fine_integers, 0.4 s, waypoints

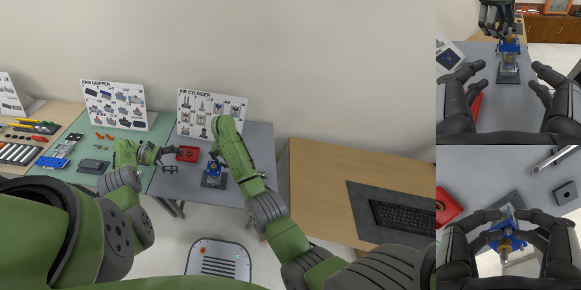R 498 48 150, 0 0 -100, -52 -85 0, 15, tips 19 -15 131, 18 16 130, -18 16 130, -18 -16 131. L 461 258 160, 0 -97 -26, -100 0 0, 72, tips 18 44 147, 18 -44 147, -18 -43 147, -18 44 146. Base. Camera 106 13 828, 58 8 -81, 14 -99 0
49769,4846,14999,30238,-8507,6,1491,1856,-1531,13073,1842,1560,13047,-1842,1555,13044,-1842,-1568,13083,46109,25849,15966,13971,-13974,10751,7223,1843,4401,14658,1842,-4421,14673,-1842,-4340,14689,-1842,4434,14637,0,0,0

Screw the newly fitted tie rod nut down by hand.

49770,4865,14994,30241,-8469,9,273,1857,-876,13072,1842,851,13053,-1842,844,13049,-1842,-852,13087,46115,25868,15961,13971,-13974,10751,7192,1842,4387,14658,1842,-4432,14673,-1842,-4372,14690,-1842,4394,14716,0,5,2
